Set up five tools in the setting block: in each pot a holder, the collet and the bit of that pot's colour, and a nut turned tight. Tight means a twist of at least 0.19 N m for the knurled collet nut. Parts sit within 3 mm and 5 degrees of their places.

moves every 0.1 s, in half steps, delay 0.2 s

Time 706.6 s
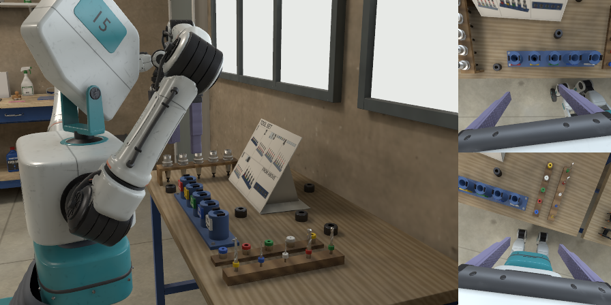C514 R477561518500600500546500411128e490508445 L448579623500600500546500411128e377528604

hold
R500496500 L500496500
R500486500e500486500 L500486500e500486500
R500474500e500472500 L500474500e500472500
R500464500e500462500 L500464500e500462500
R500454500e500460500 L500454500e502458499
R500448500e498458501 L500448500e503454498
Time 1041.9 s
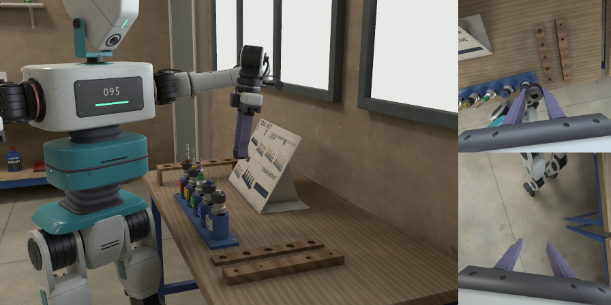C514 R388574444500600500600500494064e319531465 L509575554487599497527501404041e526524629

L461494481499484503500
L487498494498494501500
L500498500
hold
hold
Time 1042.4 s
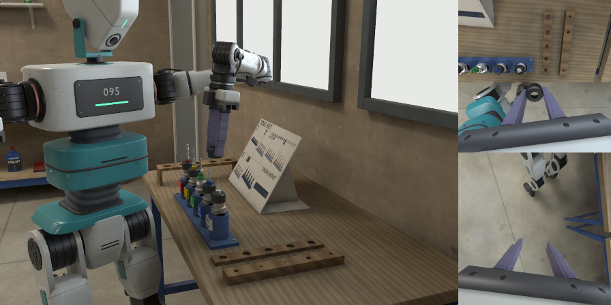C514 R388574444500600500600500494064e319531465 L494573547488599494547500412041e527521621

hold
B499500503
B496500513
B492500528
R503498501 L500498504 B488500542
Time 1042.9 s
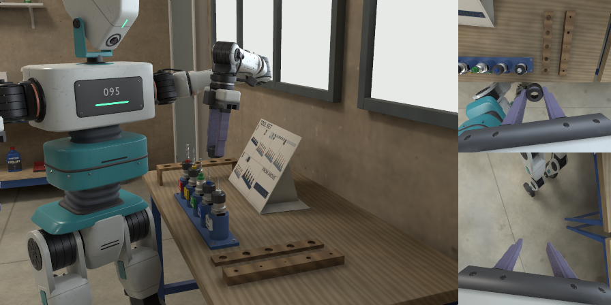C514 R388574444500600500600500495064e320531464 L494573548488599494548500412041e527521621

R504498503 B484499553
B482499562
R500500500 B480499568
B480499570
L501500502 B480498569
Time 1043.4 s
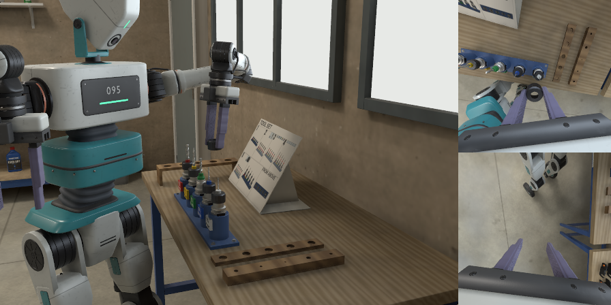C514 R409574450500600500599500514064e335531457 L492573572489599491564500423041e512521647

B481498565
B483499557
B487500547
L500500498 B491500535
R500502498 B494500521
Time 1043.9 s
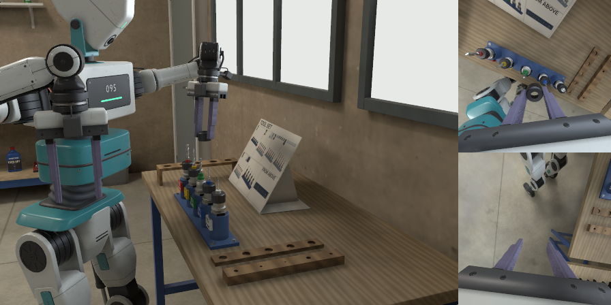C514 R432574463500600500593500538064e360531451 L483573602492599489581500441041e482521681

R498502498
R496500498 L500498498
hold
hold
hold
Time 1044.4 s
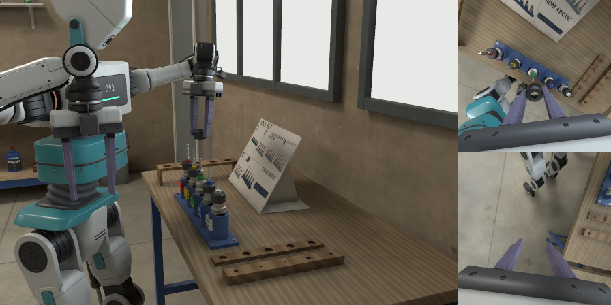C514 R436574466500600500590500543064e366531451 L480573607492599488584500445041e473521688

L498520502
L498540504500498500500
L498548506
L498548504500498500500
L498540502
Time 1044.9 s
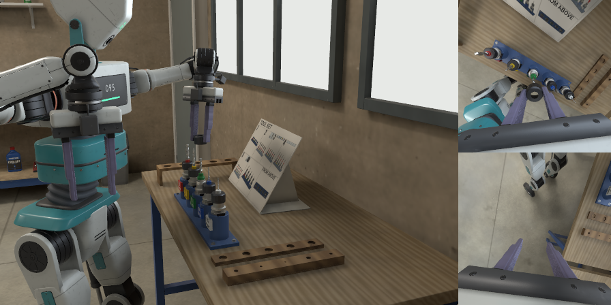C514 R436574466500600500590500543064e366531451 L480579608492599489584500446041e473523689

L500528502
L500514500
hold
hold
hold
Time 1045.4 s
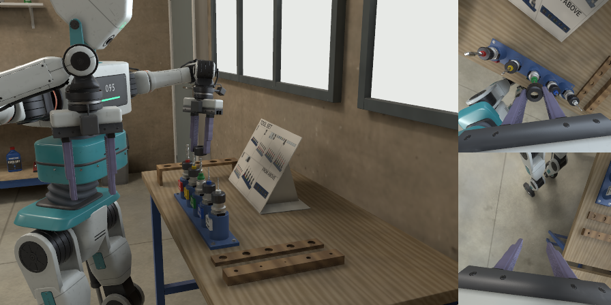C514 R436574466500600500590500543064e366531451 L479587609492599488584500446041e472527690

hold
L502534498
L500572498
L498584500
L500578500e500526502
L500560500e500516498
L502540500
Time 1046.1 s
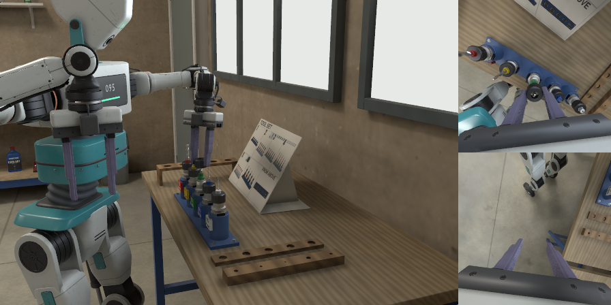C514 R436574466500600500590500543064e366531451 L479599608492599489584500446041e473533690

L500524500
L500516500
hold
L502502500
hold
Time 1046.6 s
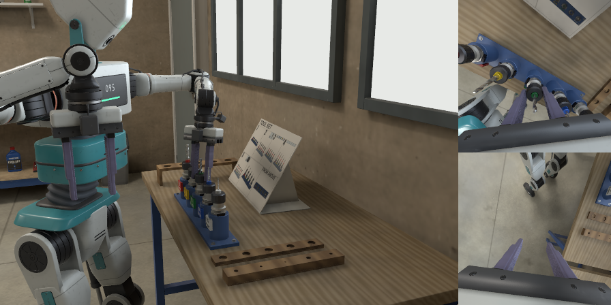C514 R436574466500600500590500543064e366531451 L479611608492599488584500446041e473536690

hold
L500500500
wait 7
L500500500500500500513
hold
hold
hold
hold
hold
L500500500502500500500
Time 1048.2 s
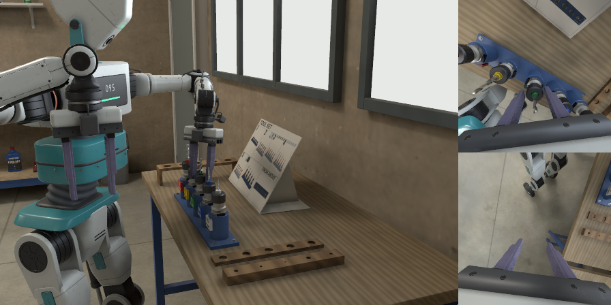C514 R436574466500600500590500543064e366531451 L479611608492599488584500446054e473536690

L502502500508500496500
L504504502512500492500
L502504502514500490500
L502502502514500490500
hold
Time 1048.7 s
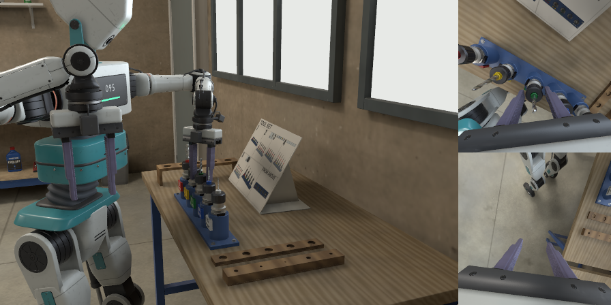C514 R436574466500600500590500543064e366531451 L480611609496600495584500446054e475536687

L500500500
L500500502500500500460
L500500500500500500460
L500500500500500500460
L500500500500500500460
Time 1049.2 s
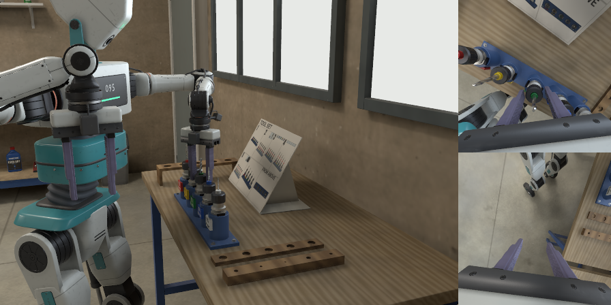C514 R436574466500600500590500543064e366531451 L480611609500600500584500446054e477535684

L502500500500500500490
L502500500500500500490
L502500500500500500490
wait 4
L502500498500546500500
L502500498500592498500
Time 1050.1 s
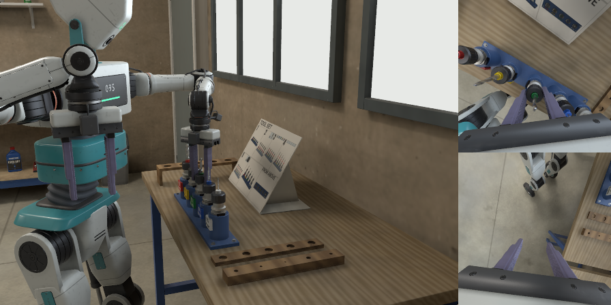C514 R436574466500600500590500543064e366531451 L480611609500600500584500446041e477535684

L502500500500608498500e502492498
L502500500500610500500
L502500498500610500500
L502500498500610498500
L502500498500610498500e504496498
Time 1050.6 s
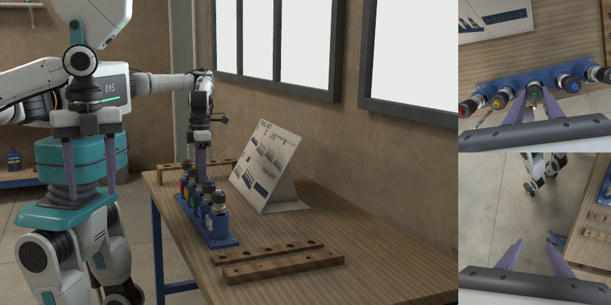C514 R436574466500600500590500543064e366531451 L480611609500600500514500401041e477534684

L502500498500608500500
L502500498500608500500
L502500498500610498500e500492500
L502500498498610498500
L502500498500610500500
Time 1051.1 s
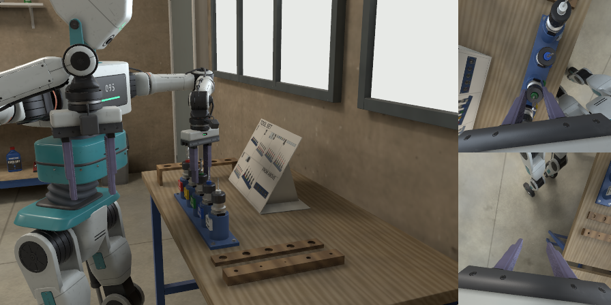C514 R436574466500600500590500543064e366531451 L480611609500600500422500438041e477534683

L502500498500610500500
L502500498498608500500e500496498
L502500498498608500500
L500500498498608498500
L500500498498610498500e498492500
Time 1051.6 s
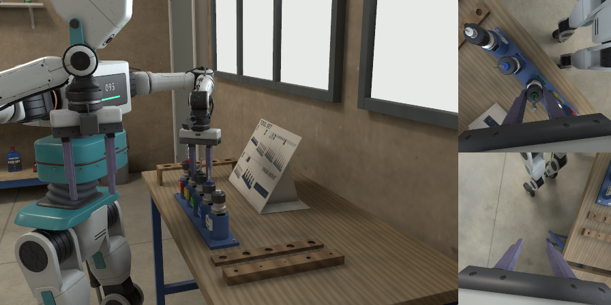C514 R436574466501600500590500543064e366531451 L480611609500600500407499537041e478533683

L500500498500610500500
L500500498500608500500
L500500498498608500500
L500500498498608500500
L500500498500608500500e500496500
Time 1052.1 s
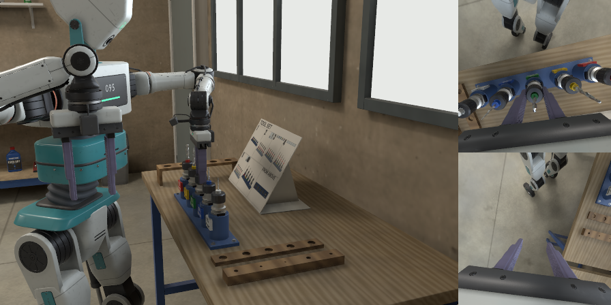C514 R436574466500600500590500543064e366531451 L480612609500600500485500599041e478532683

L500500498500608500500
L500500498500608500500e500496502
L500500500500610500500
L500500500500602500513
L500500500500562500500
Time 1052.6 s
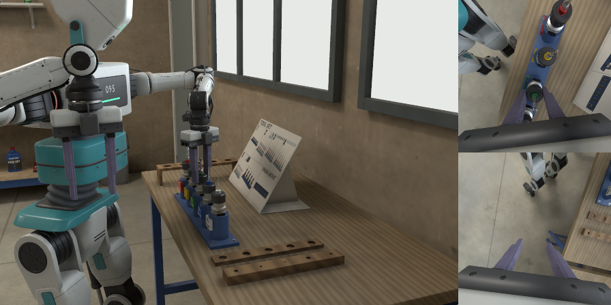C514 R436574466500600500590500543064e367532451 L480612609500600500578500563041e478532683

Le500494500
L500500500500502500500
L500500500
hold
L500500500500492500500
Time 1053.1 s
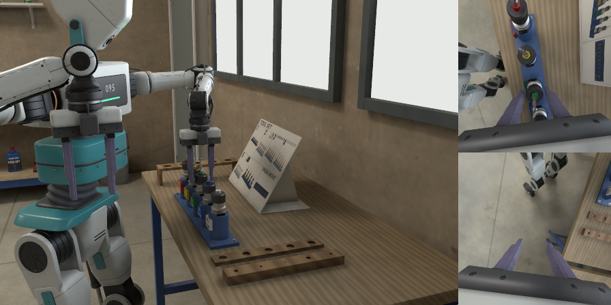C514 R436574466500600500590500543064e366531451 L480612609500600500596500529054e478531683

L500500500500454500500
L500500500500414500500
L500500500500396500500e500498502
L500500500500392500500
L500500500500392500500
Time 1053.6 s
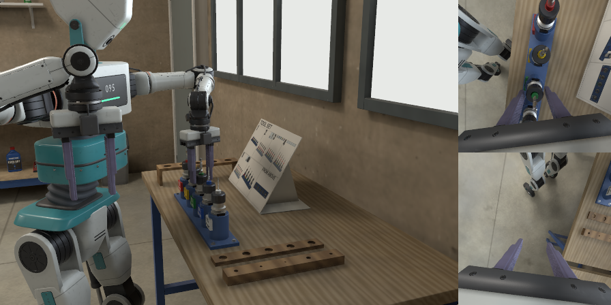C514 R436574466500600500590500543064e366531451 L480612609500600500574500568054e478532683

L500500500500392500500
L500500500500390500500e500502500
L500500500500390500500
L500500500500392500500
L500500500500392500500e500496502
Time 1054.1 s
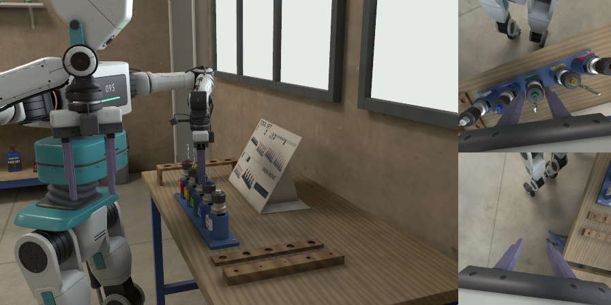C514 R436574466500600500590500543064e366531451 L480612609500600500478500598054e478532683

L500500500500392500500
L500500500500392500500
L500500500500392500500
L500500500500392500500
L500500500500392500500e500500500
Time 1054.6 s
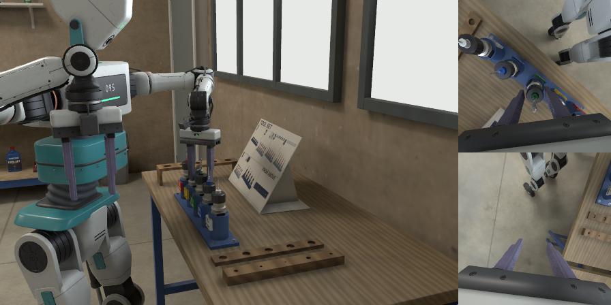C514 R436574466500600500590500543064e366531451 L480612609500600500405500530054e478533683

L500500500500392500500
L500500500500392500500
L500500500500392500500e500500498
L500500500500392500500
L500500500498392500500
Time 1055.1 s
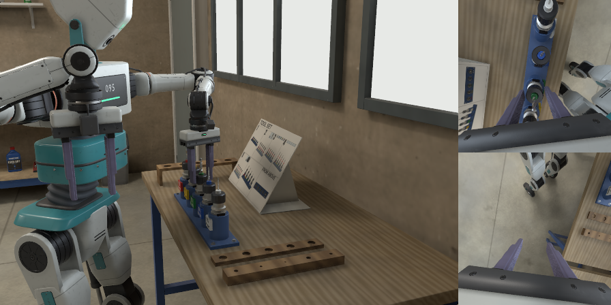C514 R436574466500600500590500543064e366531451 L480612609501600500426501433054e478534683

L500500500498392500500
L498500500500392502500e502498500
L500500500500392502500
L500500500500400500500
L500502500500438500500
